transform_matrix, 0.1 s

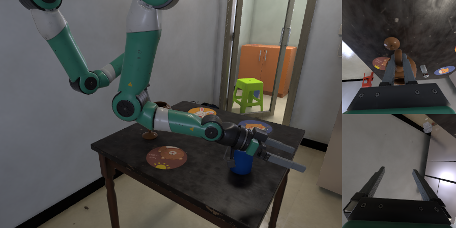R 97 -557 887, 25 -92 -31, 97 26 0, 80. L 295 20 864, -9 -38 -92, 97 -24 1, 17. Base. Camera -527 -472 1245, 84 39 -39, 42 -91 0
right matrix: -0.079 0.966 0.247 0.097 0.298 0.259 -0.919 -0.557 -0.951 0.001 -0.308 0.887; gripper: 0.080
left matrix: 0.227 0.970 -0.089 0.295 0.891 -0.243 -0.384 0.020 -0.394 0.008 -0.919 0.864; gripper: 0.017
base: 0.000 0.000 0.000

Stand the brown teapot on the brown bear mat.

right matrix: -0.078 0.966 0.247 0.098 0.298 0.260 -0.919 -0.557 -0.951 0.002 -0.308 0.887
left matrix: 0.252 0.961 -0.110 0.273 0.876 -0.275 -0.396 0.001 -0.411 0.004 -0.911 0.863; gripper: 0.000
